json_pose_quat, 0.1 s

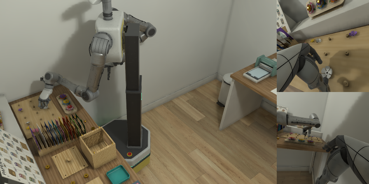R 162 -141 58, 32 54 -78, 87 16 47, 104, tips 9 -10 133, 25 112 135, 6 113 135, -11 113 131. L 549 216 27, 7 -4 -100, -29 -96 1, 28, tips 15 -20 122, 17 -81 123, 7 -47 80, -11 -43 71. Base. Camera -226 1709 1349, 3 -79 -62, -100 -4 0
{"right": {"position": [0.162, -0.141, 0.058], "rotation": [0.032, -0.560, -0.759, -0.330], "gripper": 0.104, "thumb": [0.009, -0.010, 0.133], "index": [0.025, 0.112, 0.135], "middle": [0.006, 0.113, 0.135], "ring": [-0.011, 0.113, 0.131]}, "left": {"position": [0.549, 0.216, 0.027], "rotation": [0.013, 0.989, -0.144, 0.038], "gripper": 0.028, "thumb": [0.015, -0.020, 0.122], "index": [0.017, -0.081, 0.123], "middle": [0.007, -0.047, 0.080], "ring": [-0.011, -0.043, 0.071]}, "base": [0.000, 0.000, 0.000]}

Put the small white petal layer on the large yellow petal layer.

{"right": {"rotation": [0.031, -0.560, -0.760, -0.329], "middle": [0.007, 0.113, 0.135]}, "left": {"position": [0.549, 0.215, 0.017], "gripper": 0.027, "index": [0.017, -0.080, 0.123]}}
